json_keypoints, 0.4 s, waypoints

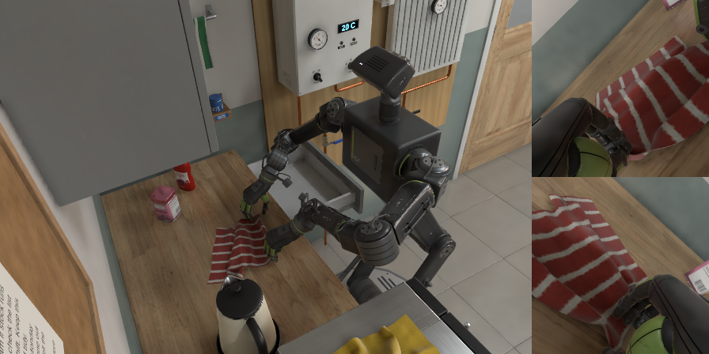R 438 -177 941, 3 1 -100, 100 4 3, 35, tips 15 21 125, 21 72 126, 4 72 125, -13 72 122, -27 74 110. L 464 25 946, 16 -5 -99, -93 32 -17, 0, tips 15 -49 120, 20 -55 125, 4 -51 123, -13 -49 122, -28 -51 109. Base. Camera 798 879 2002, -28 -73 -62, -90 43 -9
{"right": {"points": [433.9, -178.4, 1060.6, 409.8, -178.5, 939.8, 465.2, -176.1, 941.5], "thumb": [15.3, 21.4, 124.5], "index": [20.9, 71.7, 125.6], "middle": [3.7, 71.9, 125.2], "ring": [-12.7, 72.4, 121.7], "little": [-27.1, 74.1, 109.6]}, "left": {"points": [444.1, 31.1, 1064.0, 454.5, 28.0, 944.1, 473.1, 21.5, 947.5], "thumb": [14.8, -48.9, 120.2], "index": [20.3, -55.0, 125.3], "middle": [4.0, -51.0, 123.5], "ring": [-12.8, -49.4, 121.9], "little": [-27.5, -51.2, 108.8]}, "base": [0.0, 0.0, 0.000]}

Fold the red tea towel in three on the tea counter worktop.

{"right": {"points": [452.9, -177.7, 1085.1, 428.3, -178.5, 964.5, 482.7, -174.5, 965.7], "thumb": [15.3, 22.4, 124.5], "index": [20.9, 71.2, 125.5], "middle": [3.7, 71.8, 125.2], "ring": [-12.7, 72.2, 121.7], "little": [-27.5, 73.4, 109.6]}, "left": {"points": [444.0, 31.1, 1064.1, 454.4, 28.0, 944.1, 473.0, 21.5, 947.6], "thumb": [18.1, -61.7, 114.0], "index": [19.7, -41.0, 119.3], "middle": [4.3, -48.8, 122.3], "ring": [-12.8, -49.3, 121.9], "little": [-27.5, -51.1, 108.8]}}
